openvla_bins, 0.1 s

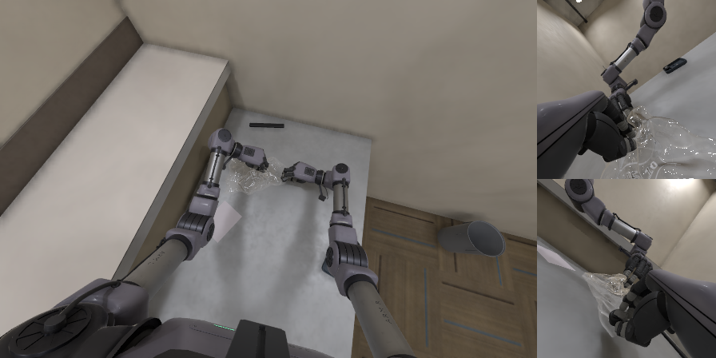R 82 -9 823, -62 9 78, -72 -46 -52, 14, tips 15 29 124, 22 61 125, 5 56 125, -12 43 56, -28 40 51. L -25 -40 790, 37 41 83, -90 -4 42, 0, tips 15 -35 124, 21 -49 125, 5 -46 125, -12 -43 56, -28 -40 51. Base. Camera 810, 0 -36 -93

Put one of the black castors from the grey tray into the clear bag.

121 126 130 129 126 128 0 128 128 128 128 128 128 128 128 128 128 128 128 128 128 128 128 127 127 128 130 127 0 128 128 128 128 128 128 128 128 128 128 128 128 128 128 128 128 128 128
